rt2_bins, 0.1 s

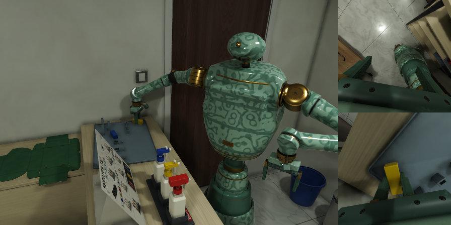R 30 -719 875, 0 0 -100, 96 27 0, 27. L 269 282 991, 0 0 -100, 0 -100 0, 110. Base. Camera 1215 376 1694, -74 -52 -42, -58 82 1

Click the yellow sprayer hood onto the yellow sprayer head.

0 128 128 134 128 128 128 255 128 128 128 128 128 128 0 128 128 128
